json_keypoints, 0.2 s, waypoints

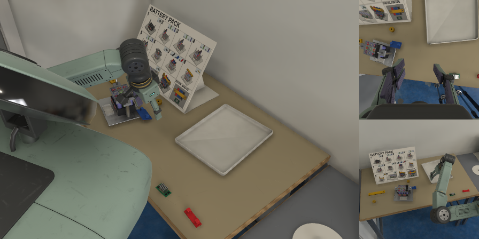R 639 54 210, 34 4 -94, -43 -88 -19, 68. Base. Camera -119 -362 925, 69 29 -67, 39 -92 0
{"arm": {"points": [598.4, 49.4, 323.3, 658.0, 92.9, 218.8, 619.7, 15.1, 202.0]}, "base": [0.0, 0.0, 0.000]}

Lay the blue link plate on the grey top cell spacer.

{"arm": {"points": [600.4, 49.1, 323.3, 659.4, 95.5, 219.1, 622.0, 14.0, 201.7]}}
